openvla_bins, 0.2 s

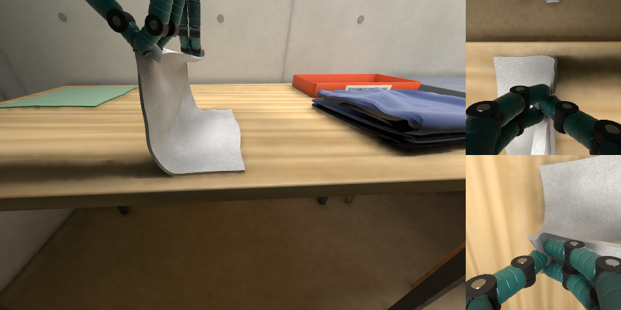R -86 -228 377, -10 72 69, 3 69 -72, 0, tips 0 -5 145, 12 8 145, -12 7 147. L -89 -119 175, 4 85 53, -100 3 2, 0, tips 0 6 144, 12 -2 146, -12 -6 145. Base. Head 0 32. Camera 155, 0 -85 -53

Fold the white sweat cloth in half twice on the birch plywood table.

120 135 132 129 128 130 0 128 128 128 128 128 128 128 128 128 119 135 132 128 128 128 1 128 128 128 128 128 128 128 128 128 128 128 128 128 128
